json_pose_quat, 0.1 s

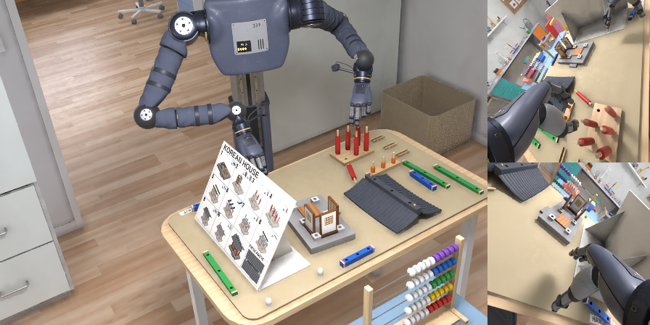R 332 -46 102, 0 0 -100, 96 29 0, 96, tips 15 -12 123, 21 106 124, 4 106 125, -13 107 122, -28 104 102. L 230 351 183, 0 0 -100, -92 40 0, 34, tips 15 -23 125, 24 -71 125, 6 -71 125, -10 -40 66, -21 -39 59. Base. Camera 2047 -252 1263, -83 8 -55, 15 98 -9
{"right": {"position": [0.332, -0.046, 0.102], "rotation": [0.001, 0.594, 0.805, -0.001], "gripper": 0.096, "thumb": [0.015, -0.012, 0.123], "index": [0.021, 0.106, 0.124], "middle": [0.004, 0.106, 0.125], "ring": [-0.013, 0.107, 0.122], "little": [-0.028, 0.104, 0.102]}, "left": {"position": [0.230, 0.351, 0.183], "rotation": [0.000, 0.547, -0.837, 0.002], "gripper": 0.034, "thumb": [0.015, -0.023, 0.125], "index": [0.024, -0.071, 0.125], "middle": [0.006, -0.071, 0.125], "ring": [-0.010, -0.040, 0.066], "little": [-0.021, -0.039, 0.059]}, "base": [0.000, 0.000, 0.000]}

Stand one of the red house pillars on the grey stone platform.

{"right": {"position": [0.333, -0.045, 0.102]}, "left": {"position": [0.221, 0.358, 0.146], "rotation": [0.001, 0.550, -0.835, 0.000], "gripper": 0.033, "thumb": [0.015, -0.023, 0.124]}}
